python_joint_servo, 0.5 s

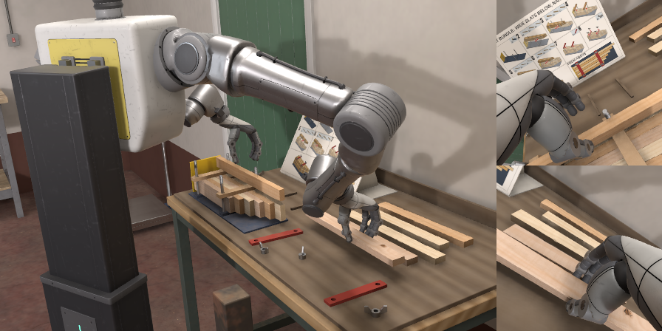R joints -10 79 -54 122 -16 -53 119, 371 -444 65, 7 8 -99, 87 -48 3, 30, tips 15 26 134, 25 73 135, 6 73 135, -11 72 132. L joints 64 43 -92 117 27 -53 82, 552 5 169, -9 -10 -99, -87 49 3, 49, tips 13 -18 134, 25 -83 135, 7 -83 135, -11 -84 131. Torso joints 889. Base. Camera -906 -996 716, 79 54 -31, 54 -84 -8
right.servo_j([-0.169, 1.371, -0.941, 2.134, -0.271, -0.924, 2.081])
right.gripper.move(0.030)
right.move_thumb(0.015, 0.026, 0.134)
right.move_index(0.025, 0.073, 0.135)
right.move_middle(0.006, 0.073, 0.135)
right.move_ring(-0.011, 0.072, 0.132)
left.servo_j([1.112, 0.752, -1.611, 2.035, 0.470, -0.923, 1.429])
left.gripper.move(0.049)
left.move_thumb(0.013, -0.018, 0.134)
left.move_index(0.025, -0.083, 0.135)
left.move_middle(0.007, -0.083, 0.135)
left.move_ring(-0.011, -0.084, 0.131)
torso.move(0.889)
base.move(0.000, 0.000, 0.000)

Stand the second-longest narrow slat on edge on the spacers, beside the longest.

right.servo_j([-0.034, 1.128, -1.017, 2.294, -0.576, -1.339, 1.927])
right.gripper.move(0.016)
right.move_thumb(0.018, 0.060, 0.122)
right.move_index(0.023, 0.053, 0.129)
right.move_middle(0.006, 0.064, 0.132)
right.move_ring(-0.011, 0.065, 0.130)
left.servo_j([1.408, 0.481, -1.553, 1.802, 1.146, -1.107, 1.361])
left.gripper.move(0.056)
left.move_thumb(0.012, -0.014, 0.134)
left.move_index(0.025, -0.087, 0.135)
left.move_middle(0.007, -0.087, 0.135)
left.move_ring(-0.011, -0.087, 0.131)
